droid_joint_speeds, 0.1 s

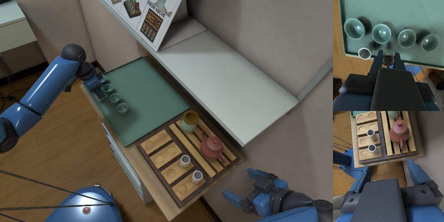R joints 12 38 58 40 -108 -102, 619 -188 164, -10 64 -76, 99 16 0, 94. L joints 34 -8 113 4 -96 -25, 367 391 60, 17 3 -98, 15 -99 0, 29. Torso joints 785. Base. Camera 326 -234 778, 29 48 -83, 89 -45 5

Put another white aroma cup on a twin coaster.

[0.00, 0.00, -0.01, 0.00, 0.00, 0.00, 0.00, -0.19, 0.05, 0.38, -0.03, -0.42, 0.21, 0.71, 0.000, 0.000, 0.000, 0.00]
